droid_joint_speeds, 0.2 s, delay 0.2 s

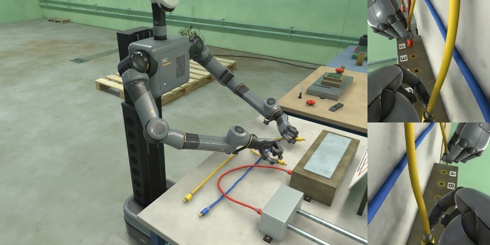R joints 36 24 -61 73 -29 -23 15, 687 15 46, 85 -17 -50, 25 97 9, 5, tips 15 30 108, 25 58 110, 6 45 63, -14 42 56. L joints 18 43 -32 73 -63 13 41, 690 239 44, 84 17 -51, -24 97 -7, 4, tips 17 -31 107, 25 -58 109, 6 -45 64, -14 -43 56. Torso joints 690. Base. Camera 974 -1032 795, -54 70 -48, 80 60 -2

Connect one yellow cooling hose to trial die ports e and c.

[0.17, 0.02, -0.10, -0.17, 0.16, 0.31, -0.04, 1.00, 0.000, 0.000, 0.000, 0.000, 0.000, 0.000, 0.000, 0.000, 0.000, 0.000, 0.000, 0.000, 0.21, -0.14, -0.04, -0.27, 0.07, 0.29, -0.21, 1.00, 0.000, 0.000, 0.000, 0.000, 0.000, 0.000, 0.000, 0.000, 0.000, 0.000, 0.000, 0.000, 0.000, 0.000, 0.000, 0.00]
